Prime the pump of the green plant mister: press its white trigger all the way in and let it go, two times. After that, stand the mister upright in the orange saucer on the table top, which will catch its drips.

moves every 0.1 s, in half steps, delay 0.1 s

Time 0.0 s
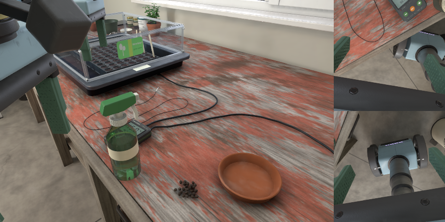C533 R463544291500600500489500401110e435512225 L449548400500600501490501400110e395526439

hold
L502502496497504496500
L506506489494510490500e476476510
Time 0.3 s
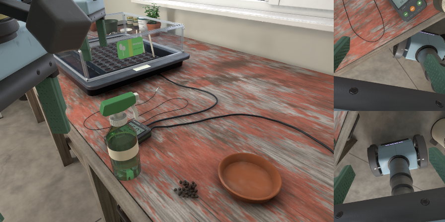C533 R463544291500600500489500401110e435512225 L449548400500600500490500400110e395526439

L508512481491514484500e462462516
L511518476486518479500
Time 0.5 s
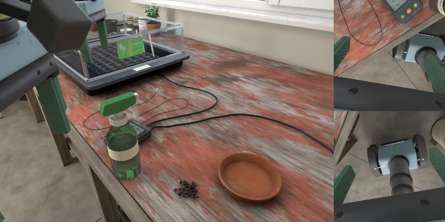C533 R463544291500600500489500401110e435511225 L450549399505600498485498401110e393524440

L513518471485522478500
L516514470485524476500
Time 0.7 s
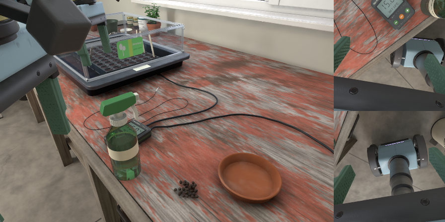C533 R462544291500600500489500401110e435512225 L451551397510599494480496402110e388519442

L514514469484522475500
L513516468484522475500
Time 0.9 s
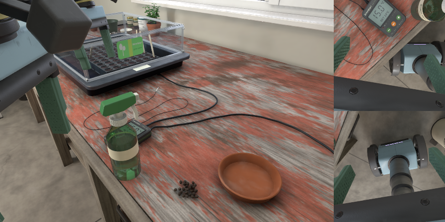C533 R463544291500600500489500401110e435512225 L453553393520597486469492405110e384514443

L512518470484522475500
L512518470483522477500
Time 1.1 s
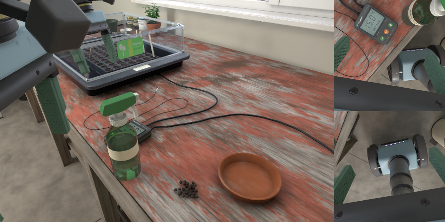C533 R462544291500600500489500401110e435511225 L455555389527594478460490409110e379508443

L510516469485522478500
L510516469485522476500
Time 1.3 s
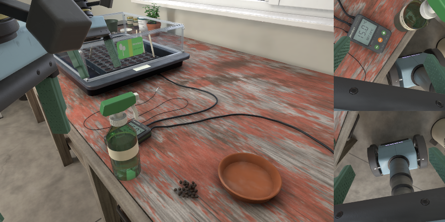C533 R463544291500600500489500401110e435512225 L456557386533590470452488413110e376504443

L510516469484522475500
L510514469484522475500
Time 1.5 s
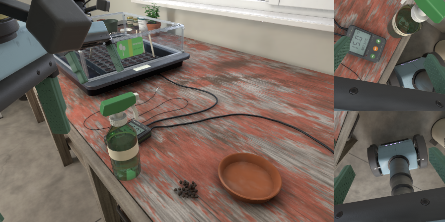C533 R463544291500600500489500401110e435512225 L457559382538584462444489418110e374503443

L511514472485522476500
L511514472485522476500
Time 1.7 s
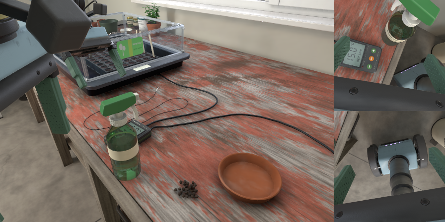C533 R462544291500600500489500401110e435512225 L458561379542578454436490424110e373503443

L511514472485522476500
L512514470485522476500
